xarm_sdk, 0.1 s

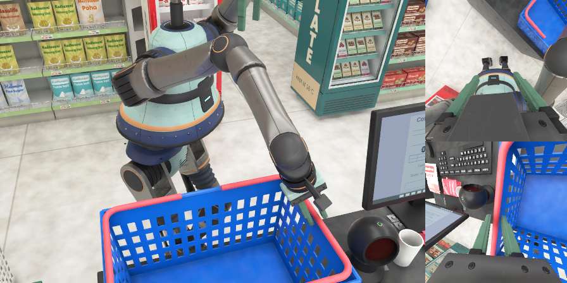R 591 -300 242, 30 30 -91, -64 -64 -42, 22. L 283 -30 550, 0 0 -100, 0 -100 0, 80. Camera 658 -907 874, -38 70 -60, 88 48 0
right.set_servo_cartesian([590.7, -300.1, 242.3, -154.9, 0.2, -45.2])
right.set_gripper_position(237)
left.set_servo_cartesian([282.8, -30.3, 550.5, 180.0, 0.0, 0.0])
left.set_gripper_position(850)

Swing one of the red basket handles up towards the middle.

right.set_servo_cartesian([590.7, -300.1, 242.3, -155.0, 0.1, -45.2])
right.set_gripper_position(205)
